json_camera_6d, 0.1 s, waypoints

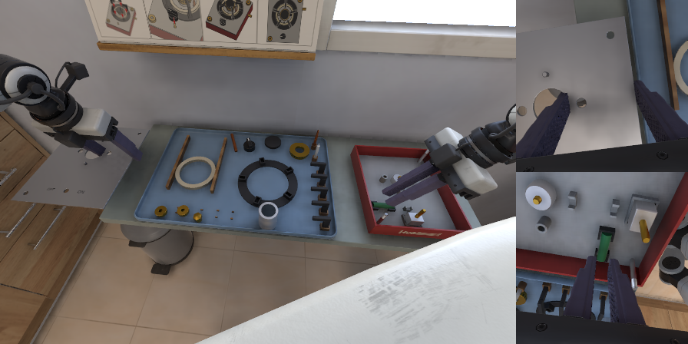R 310 56 529, -45 53 72, -5 79 -61, 16. L -351 -47 580, 3 35 94, 99 8 -6, 81. Base. Head -20 52. Camera 518, 0 -62 -79
{"right": {"position": [0.310, 0.056, 0.529], "rotation": [0.894, 0.311, 0.323, -0.053, 0.789, -0.612], "gripper": 0.016}, "left": {"position": [-0.351, -0.047, 0.580], "rotation": [0.095, -0.935, 0.341, 0.995, 0.078, -0.062], "gripper": 0.081}, "base": [0.000, 0.000, 0.000], "head": [-0.350, 0.906]}

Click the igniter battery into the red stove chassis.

{"right": {"position": [0.309, 0.039, 0.507], "rotation": [0.921, 0.245, 0.303, -0.005, 0.786, -0.618], "gripper": 0.016}, "left": {"position": [-0.352, -0.048, 0.578], "rotation": [0.095, -0.936, 0.338, 0.995, 0.079, -0.060], "gripper": 0.071}, "base": [0.000, 0.000, 0.000], "head": [-0.349, 0.904]}
